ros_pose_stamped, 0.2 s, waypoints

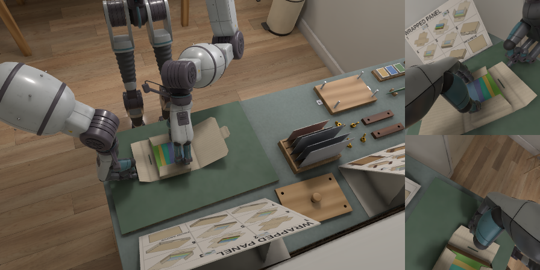R 628 -167 30, 4 62 -78, 2 -79 -62, 0, tips 30 54 100, 26 60 154, 9 55 93. L 585 -10 58, 2 -10 -99, -100 -2 -1, 70, tips 22 -17 154, 30 -105 155, 6 -109 154. Base. Camera 1029 -133 940, -46 22 -86, 30 95 8
right_pose: {position: {x: 0.6276, y: -0.1668, z: 0.0301}, orientation: {x: -0.945, y: -0.001, z: -0.021, w: 0.328}}
right_gripper: {position: 0.0000}
right_thumb: {thumb_x: 0.0300, thumb_y: 0.0545, thumb_z: 0.0998}
right_index: {index_x: 0.0258, index_y: 0.0595, index_z: 0.1536}
right_middle: {middle_x: 0.0086, middle_y: 0.0547, middle_z: 0.0928}
left_pose: {position: {x: 0.5848, y: -0.0104, z: 0.0575}, orientation: {x: 0.711, y: -0.701, z: 0.041, w: 0.031}}
left_gripper: {position: 0.0697}
left_thumb: {thumb_x: 0.0220, thumb_y: -0.0171, thumb_z: 0.1537}
left_index: {index_x: 0.0298, index_y: -0.1054, index_z: 0.1553}
left_middle: {middle_x: 0.0062, middle_y: -0.1089, middle_z: 0.1539}
base: {forward: 0.0000, left: 0.0000, turn_left: 0.000}

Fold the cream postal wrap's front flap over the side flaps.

right_pose: {position: {x: 0.6282, y: -0.1604, z: 0.0296}, orientation: {x: -0.945, y: -0.001, z: -0.020, w: 0.327}}
right_thumb: {thumb_x: 0.0301, thumb_y: 0.0551, thumb_z: 0.0994}
right_index: {index_x: 0.0259, index_y: 0.0591, index_z: 0.1540}
right_middle: {middle_x: 0.0086, middle_y: 0.0547, middle_z: 0.0927}
left_pose: {position: {x: 0.5845, y: -0.0100, z: 0.0525}, orientation: {x: 0.711, y: -0.701, z: 0.041, w: 0.031}}
left_gripper: {position: 0.0833}
left_thumb: {thumb_x: 0.0210, thumb_y: -0.0071, thumb_z: 0.1537}
left_index: {index_x: 0.0298, index_y: -0.1108, index_z: 0.1552}
left_middle: {middle_x: 0.0062, middle_y: -0.1119, middle_z: 0.1545}
base: {forward: 0.0000, left: 0.0001, turn_left: 0.000}
